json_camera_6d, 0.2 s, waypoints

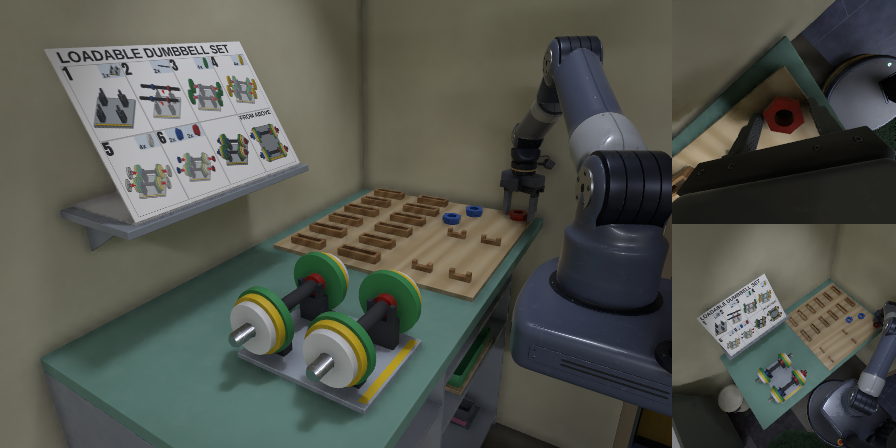R 525 -30 1352, 4 93 37, 58 28 -77, 67. Base. Camera 517, -3 -93 -37
{"arm": {"position": [0.525, -0.030, 1.352], "rotation": [0.816, -0.238, 0.527, 0.578, 0.280, -0.767], "gripper": 0.067}, "base": [0.000, 0.000, 0.000]}

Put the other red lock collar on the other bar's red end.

{"arm": {"position": [0.525, -0.030, 1.352], "rotation": [0.810, -0.243, 0.533, 0.585, 0.276, -0.763], "gripper": 0.036}, "base": [0.000, 0.000, 0.000]}
